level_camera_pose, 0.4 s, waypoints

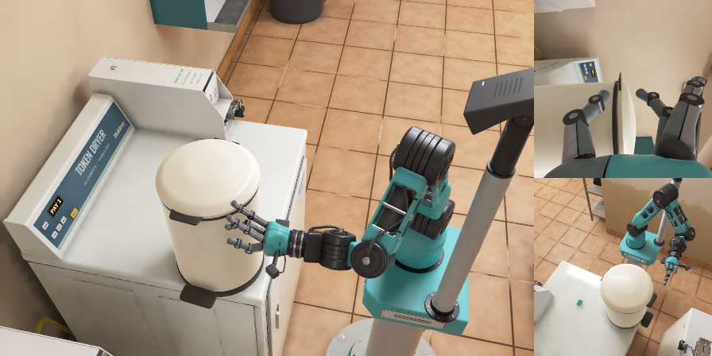R -99 948 698, -98 0 20, 0 -100 0, 34, tips 0 -25 122, 19 83 112, 0 24 123, -19 82 112. Camera 1311, -2 74 67, 100 3 0
R475737425402500520500400500034t500500500i500500500m500500500r500500500

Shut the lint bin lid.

R479736422401500516500400500044t500493500i500503497m500506500r500504496
